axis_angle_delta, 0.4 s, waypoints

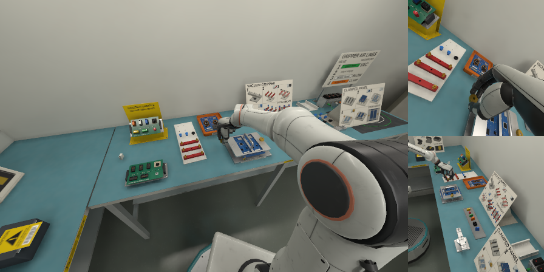R 610 256 107, 0 -1 -100, 87 49 0, 20, tips 21 47 176, 34 88 178, 9 88 178, -14 60 80, -31 59 72. Base. Head 18 42. Camera 21 183 667, 70 23 -67, 31 -95 0

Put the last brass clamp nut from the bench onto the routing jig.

position: 1.1 -2.8 0.0; rotation: 0.01 0.00 1.00 24.1; gripper: 0.5; thumb: 0.1 1.4 -0.4; index: -0.1 -0.8 -0.2; middle: 0.0 -0.7 -0.3; ring: 0.0 0.0 0.0; little: 0.1 -0.1 0.1
base: 0.0 0.0 0.0
